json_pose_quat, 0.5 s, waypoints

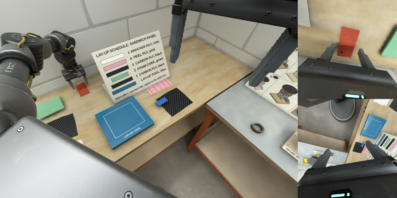R 315 23 542, 0 0 -100, 0 100 0, 110. L 476 683 44, -3 1 -100, -86 50 3, 70. Base. Head 26 52. Camera 117 34 678, 55 27 -79, 44 -90 0
{"right": {"position": [0.315, 0.023, 0.542], "rotation": [0.000, 0.000, 1.000, 0.000], "gripper": 0.110}, "left": {"position": [0.476, 0.683, 0.044], "rotation": [0.010, 0.499, -0.867, -0.012], "gripper": 0.070}, "base": [0.000, 0.000, 0.000], "head": [0.455, 0.908]}

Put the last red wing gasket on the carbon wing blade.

{"right": {"position": [0.316, 0.023, 0.542]}, "left": {"position": [0.476, 0.684, 0.012], "rotation": [0.006, 0.498, -0.867, -0.006]}, "head": [0.437, 0.903]}
